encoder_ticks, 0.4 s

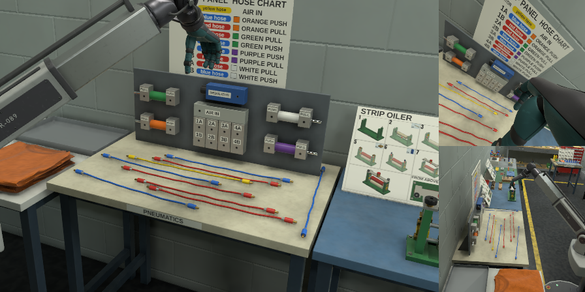R joints 34 122 238 20 -90 -28, 667 -325 432, 0 0 -100, 100 0 0, 79, tips 15 -10 122, 17 103 119, 4 65 117, -13 69 120, -27 80 105. Torso joints 574. Base. Camera -436 -1039 719, 80 46 -38, 51 -86 4
2434,3433,238,2271,1027,1726,79,15,-10,122,17,103,119,4,65,117,-13,69,120,-27,80,105,574,0,0,2048

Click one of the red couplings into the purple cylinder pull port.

2433,3433,238,2271,1027,1726,65,15,-10,122,16,103,119,6,37,88,-9,33,81,-19,34,75,574,0,0,2048
